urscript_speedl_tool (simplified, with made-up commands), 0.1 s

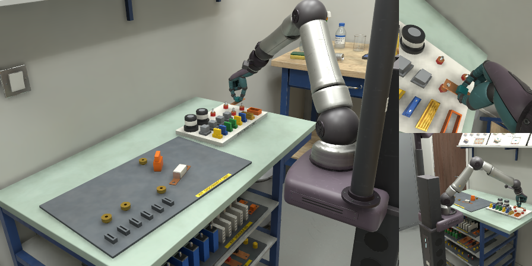R 138 567 1590, 0 100 0, -81 0 59, 5, tips 15 32 124, 16 60 126, 7 45 63, -10 43 56, -22 42 51. Base. Camera 654, -2 41 91, 100 4 0

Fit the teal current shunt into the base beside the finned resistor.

speedl(in_tool([0.000, 0.000, 0.000, 0.00, 0.00, 0.00]), a=5)
rq_move(255)
set_thumb([0.000, 0.000, 0.000])
set_index([0.000, 0.000, 0.000])
set_middle([0.000, 0.000, 0.000])
set_ring([0.000, 0.000, 0.000])
set_little([0.000, 0.000, 0.000])
set_base([0.000, 0.000, 0.00])
